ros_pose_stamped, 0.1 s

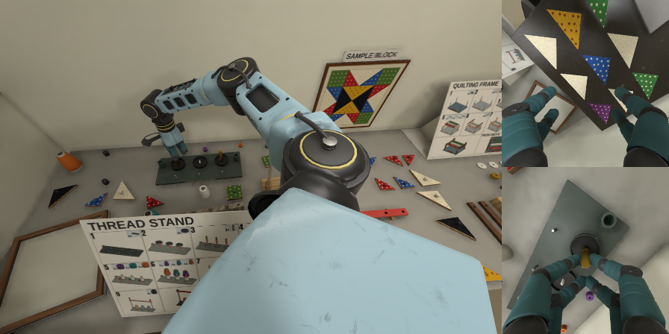R 559 -394 69, 0 0 -100, 92 -39 0, 7, tips 18 -11 130, 19 12 130, -19 5 130, -19 -4 130. L 434 316 313, 0 0 -100, 13 99 0, 80, tips 18 48 131, 19 -48 131, -19 -49 131, -19 48 131. Base. Head -64 52. Camera 87 -67 635, 27 -55 -79, -90 -44 0
right_pose: {position: {x: 0.5591, y: -0.3937, z: 0.0693}, orientation: {x: 0.834, y: 0.552, z: -0.001, w: 0.001}}
right_gripper: {position: 0.0067}
right_thumb: {thumb_x: 0.0184, thumb_y: -0.0112, thumb_z: 0.1299}
right_index: {index_x: 0.0186, index_y: 0.0117, index_z: 0.1298}
right_middle: {middle_x: -0.0186, middle_y: 0.0053, middle_z: 0.1303}
right_ring: {ring_x: -0.0186, ring_y: -0.0040, ring_z: 0.1303}
left_pose: {position: {x: 0.4339, y: 0.3159, z: 0.3129}, orientation: {x: 0.063, y: 0.998, z: -0.001, w: 0.001}}
left_gripper: {position: 0.0804}
left_thumb: {thumb_x: 0.0181, thumb_y: 0.0482, thumb_z: 0.1308}
left_index: {index_x: 0.0186, index_y: -0.0485, index_z: 0.1309}
left_middle: {middle_x: -0.0186, middle_y: -0.0485, middle_z: 0.1310}
left_ring: {ring_x: -0.0186, ring_y: 0.0484, ring_z: 0.1312}
base: {forward: 0.0000, left: 0.0000, turn_left: 0.000}
head: {pan: -1.111, tilt: 0.910}

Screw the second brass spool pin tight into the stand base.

right_pose: {position: {x: 0.5557, y: -0.3916, z: 0.0695}, orientation: {x: 0.891, y: 0.454, z: -0.002, w: 0.000}}
right_gripper: {position: 0.0000}
right_thumb: {thumb_x: 0.0185, thumb_y: 0.0128, thumb_z: 0.1168}
right_index: {index_x: 0.0186, index_y: -0.0224, index_z: 0.1060}
right_middle: {middle_x: -0.0186, middle_y: -0.0284, middle_z: 0.1035}
right_ring: {ring_x: -0.0186, ring_y: 0.0305, ring_z: 0.1023}
left_pose: {position: {x: 0.4342, y: 0.3157, z: 0.3129}, orientation: {x: 0.063, y: 0.998, z: -0.001, w: 0.001}}
left_gripper: {position: 0.0810}
left_thumb: {thumb_x: 0.0182, thumb_y: 0.0484, thumb_z: 0.1308}
left_index: {index_x: 0.0186, index_y: -0.0484, index_z: 0.1309}
left_middle: {middle_x: -0.0186, middle_y: -0.0485, middle_z: 0.1309}
left_ring: {ring_x: -0.0186, ring_y: 0.0484, ring_z: 0.1311}
base: {forward: -0.0001, left: 0.0000, turn_left: 0.000}
